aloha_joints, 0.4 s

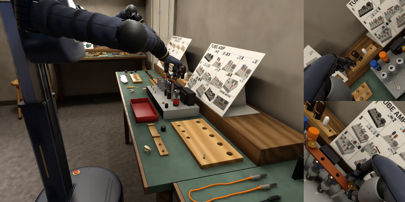R joints 79 22 -95 99 40 -59 65, 564 32 182, 9 5 -99, 89 44 10, 11, tips 15 33 124, 24 59 126, 6 61 126, -10 42 57, -22 42 51. L joints 33 74 -18 129 63 -84 43, 458 330 314, 0 0 -100, -100 0 0, 96, tips 15 12 123, 21 -106 124, 4 -106 125, -13 -107 122, -28 -104 102. Torso joints 790. Base. Camera 400 -915 450, 6 92 -38, 100 -6 0
[0.572, 1.284, -0.309, 2.258, 1.104, -1.470, 0.746, 1.00, 0.015, 0.012, 0.123, 0.021, -0.106, 0.124, 0.004, -0.106, 0.125, -0.013, -0.107, 0.122, -0.028, -0.104, 0.102, 1.380, 0.392, -1.662, 1.732, 0.696, -1.030, 1.143, 0.12, 0.015, 0.033, 0.124, 0.024, 0.059, 0.126, 0.006, 0.061, 0.126, -0.010, 0.042, 0.057, -0.022, 0.042, 0.051, 0.790, 0.000, 0.000, 0.000]

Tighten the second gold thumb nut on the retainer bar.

[0.576, 1.280, -0.312, 2.258, 1.102, -1.475, 0.746, 1.00, 0.015, 0.012, 0.123, 0.021, -0.106, 0.124, 0.004, -0.106, 0.125, -0.013, -0.107, 0.122, -0.028, -0.104, 0.102, 1.302, 0.096, -1.576, 1.534, 0.583, -1.740, 1.820, 0.00, 0.017, 0.049, 0.119, 0.022, 0.050, 0.123, 0.006, 0.050, 0.122, -0.010, 0.043, 0.056, -0.021, 0.042, 0.051, 0.790, 0.000, 0.000, 0.000]
